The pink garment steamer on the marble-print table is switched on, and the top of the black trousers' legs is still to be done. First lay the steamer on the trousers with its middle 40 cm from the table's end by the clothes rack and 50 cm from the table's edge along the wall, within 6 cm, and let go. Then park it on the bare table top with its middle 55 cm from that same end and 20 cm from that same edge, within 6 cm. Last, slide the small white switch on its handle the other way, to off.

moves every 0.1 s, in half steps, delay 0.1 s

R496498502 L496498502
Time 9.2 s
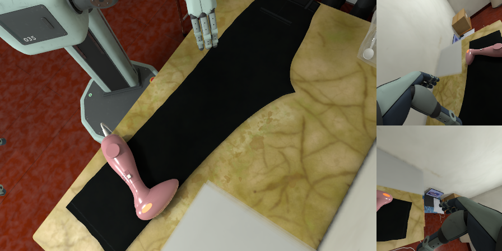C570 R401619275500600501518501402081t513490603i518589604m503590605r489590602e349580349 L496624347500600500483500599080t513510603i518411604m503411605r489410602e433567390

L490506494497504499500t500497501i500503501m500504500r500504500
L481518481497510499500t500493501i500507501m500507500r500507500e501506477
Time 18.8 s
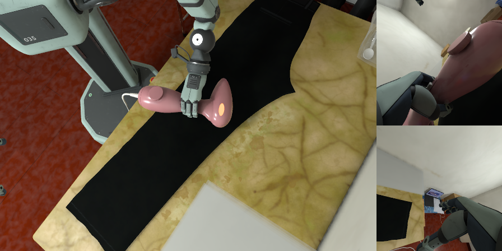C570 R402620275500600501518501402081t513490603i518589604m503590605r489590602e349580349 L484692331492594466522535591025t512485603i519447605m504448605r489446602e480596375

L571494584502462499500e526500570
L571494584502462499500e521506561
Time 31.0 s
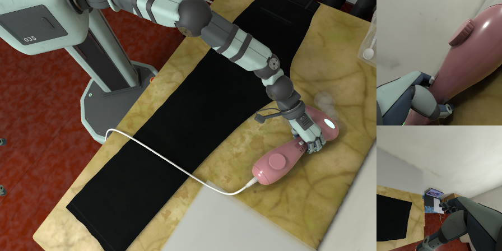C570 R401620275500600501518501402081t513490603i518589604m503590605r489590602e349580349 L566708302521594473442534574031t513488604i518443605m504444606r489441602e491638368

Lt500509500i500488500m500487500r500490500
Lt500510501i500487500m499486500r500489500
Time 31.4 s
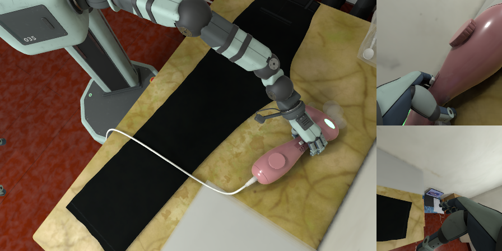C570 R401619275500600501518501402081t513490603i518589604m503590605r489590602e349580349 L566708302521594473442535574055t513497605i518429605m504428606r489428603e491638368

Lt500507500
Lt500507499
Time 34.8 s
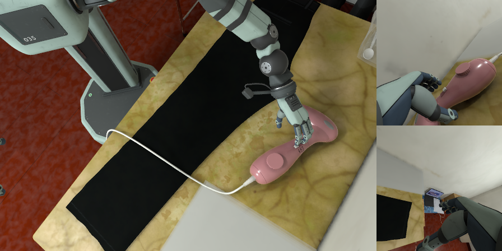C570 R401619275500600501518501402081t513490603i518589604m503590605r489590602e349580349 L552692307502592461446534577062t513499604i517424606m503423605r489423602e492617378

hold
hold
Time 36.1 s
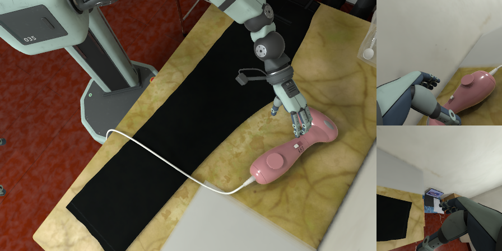C570 R401619275500600501518501402081t513490603i518589604m503590605r489590602e349580349 L545675312502592461446534577080t513507604i518414605m503415605r489414603e484597384

L446436544e447434512
L457452534500500500500e452452487
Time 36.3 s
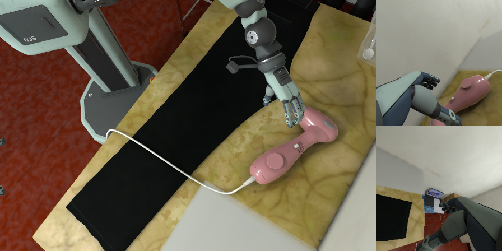C570 R401619275500600501518501402081t513490603i518589604m503590605r489590602e349580349 L540669315503592461446534577080t513507604i518414605m503415605r489414603e482593386

L471466522e465472480
L485484510e484488486
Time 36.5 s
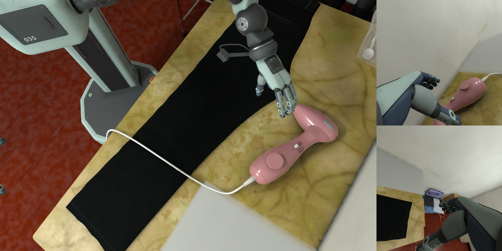C570 R401619275500600501518501402081t513490603i518589604m503590605r489590602e349580349 L535663320503592461446534577080t513507604i518414605m503415605r489414603e474586384

Le497500495
hold
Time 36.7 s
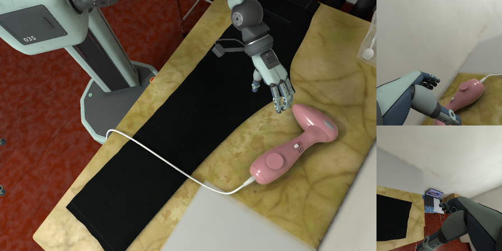C570 R401620275500600501518501402081t513490603i518589604m503590605r489590602e349580349 L534662320503592461446534577080t513507604i518414605m503415605r489414603e474585384

hold
L496496502
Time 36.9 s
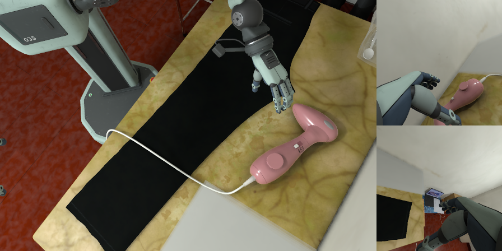C570 R402620275500600501518501402081t513490603i518589604m503590605r489590602e349580349 L534662320502592461446534577080t513507604i518414605m503415605r489414603e474586384

hold
hold
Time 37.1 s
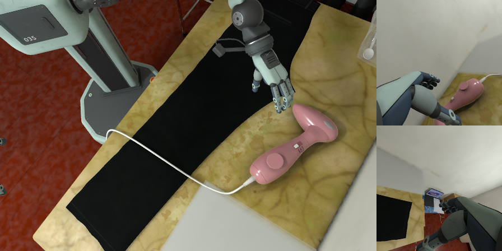C570 R401619275500600501518501402081t513490603i518589604m503590605r489590602e349580349 L534662320502592461446534577080t513507604i518414605m503415605r489414603e474585384

hold
hold
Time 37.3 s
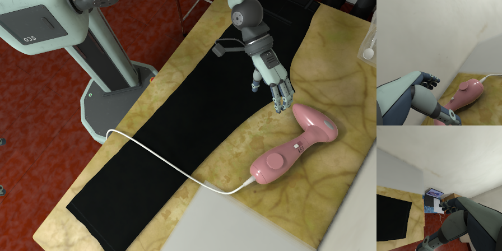C570 R401619275500600501518501402081t513490603i518589604m503590605r489590602e349580349 L534662320502592461446534577080t513507604i518414605m503415605r489414603e474585384

hold
hold
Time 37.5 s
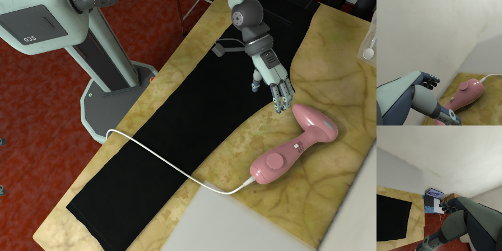C570 R401619275500600501518501402081t513490603i518589604m503590605r489590602e349580349 L534662320502592461446534577080t513507604i518414605m503415605r489414603e474585384

hold
hold
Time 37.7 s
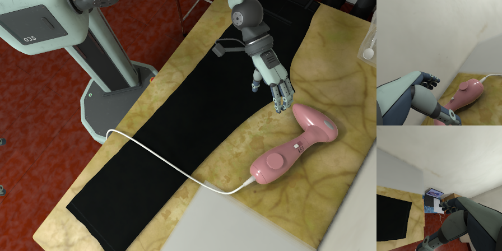C570 R401619275500600501518501402081t513490603i518589604m503590605r489590602e349580349 L534662320502592461446534577080t513507604i518414605m503415605r489414603e474585384

hold
hold
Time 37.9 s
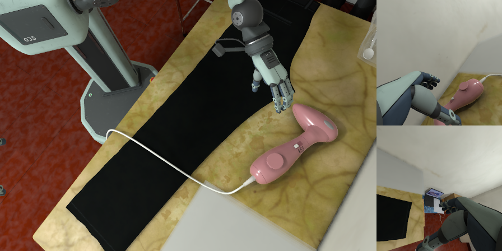C570 R401619275500600501518501402081t513490603i518589604m503590605r489590602e349580349 L534662320502592461446534577080t513507604i517414605m503415605r489414603e474585384

done
